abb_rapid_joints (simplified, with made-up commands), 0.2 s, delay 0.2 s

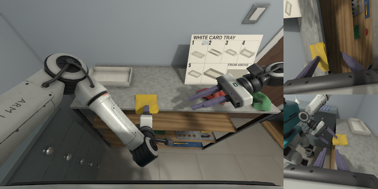R joints 109 78 -120 105 -36 61 -83, 406 -228 1009, 2 79 -61, 100 -3 -1, 36. L joints 89 -5 -127 118 -151 92 48, 414 -27 872, 78 -7 -62, -62 1 -78, 100. Torso joints 391. Base. Head 0 49. Camera 148 0 1357, 66 0 -75, 0 -100 0
T_ROB_R: MoveAbsJ [108.9,78.2,-120.4,105.0,-35.8,61.3,-83.0], v10, fine, tool0;
T_ROB_R: g_MoveTo 36.3;
T_ROB_L: MoveAbsJ [89.3,-5.4,-127.5,117.8,-150.6,92.5,48.0], v10, fine, tool0;
T_ROB_L: g_MoveTo 99.9;
Set_torso [390.5];
Set_base [0.0,0.0,0.0];
Set_head [0.0,48.6];

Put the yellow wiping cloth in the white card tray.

T_ROB_L: MoveAbsJ [89.3,-7.3,-129.5,117.5,-154.0,96.7,50.0], v40, fine, tool0;
T_ROB_L: g_MoveTo 86.9;
Set_head [0.2,48.5];
